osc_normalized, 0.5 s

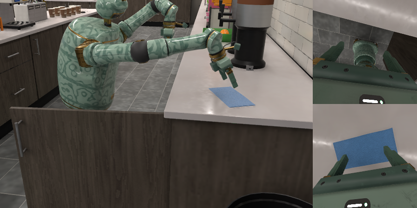R 775 -253 949, 44 17 -88, 35 -94 -1, 100. L 463 108 994, 0 0 -100, 0 -100 0, 110. Camera 659 -1584 1366, -14 91 -38, 99 16 1

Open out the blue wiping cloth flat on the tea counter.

[0.001, 0.036, -0.230, -0.006, -0.013, 0.028, -0.82, 0.000, 0.000, 0.000, 0.000, 0.000, 0.000, -1.00]
